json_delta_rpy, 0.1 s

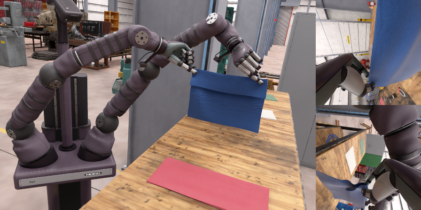R 383 482 1409, 58 65 -49, -71 70 8, 0, tips 15 30 140, 15 44 142, 7 38 66, -9 37 57, -23 35 52. L 556 645 1410, 56 55 -62, -71 71 -1, 0, tips 15 -32 140, 15 -47 142, 7 -38 66, -9 -36 58, -23 -36 52. Camera 1225 18 1575, -89 34 -32, 33 94 7

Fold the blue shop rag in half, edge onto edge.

{}
